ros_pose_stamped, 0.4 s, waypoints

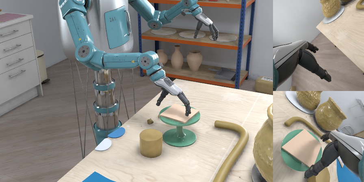R 602 -369 992, 0 0 -100, 99 -12 0, 96, tips 15 -23 117, 21 118 117, 4 118 118. L 475 357 1080, 0 0 -100, -100 0 0, 96, tips 15 12 123, 21 -106 124, 4 -106 125. Camera 1134 -1548 1664, -46 78 -41, 87 49 -4
right_pose: {position: {x: 0.6022, y: -0.3690, z: 0.9916}, orientation: {x: 0.749, y: 0.663, z: -0.002, w: 0.000}}
right_gripper: {position: 0.0960}
right_thumb: {thumb_x: 0.0151, thumb_y: -0.0233, thumb_z: 0.1166}
right_index: {index_x: 0.0210, index_y: 0.1180, index_z: 0.1166}
right_middle: {middle_x: 0.0043, middle_y: 0.1181, middle_z: 0.1184}
left_pose: {position: {x: 0.4748, y: 0.3573, z: 1.0801}, orientation: {x: 0.707, y: -0.707, z: 0.000, w: 0.001}}
left_gripper: {position: 0.0960}
left_thumb: {thumb_x: 0.0151, thumb_y: 0.0119, thumb_z: 0.1231}
left_index: {index_x: 0.0212, index_y: -0.1056, index_z: 0.1243}
left_middle: {middle_x: 0.0041, middle_y: -0.1061, middle_z: 0.1253}

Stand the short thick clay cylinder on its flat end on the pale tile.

right_pose: {position: {x: 0.5664, y: -0.4546, z: 0.9816}, orientation: {x: 0.749, y: 0.663, z: -0.003, w: -0.001}}
right_thumb: {thumb_x: 0.0152, thumb_y: -0.0201, thumb_z: 0.1184}
right_index: {index_x: 0.0210, index_y: 0.1128, index_z: 0.1206}
right_middle: {middle_x: 0.0043, middle_y: 0.1132, middle_z: 0.1213}
left_pose: {position: {x: 0.4747, y: 0.3570, z: 1.0803}, orientation: {x: 0.707, y: -0.707, z: 0.000, w: 0.001}}
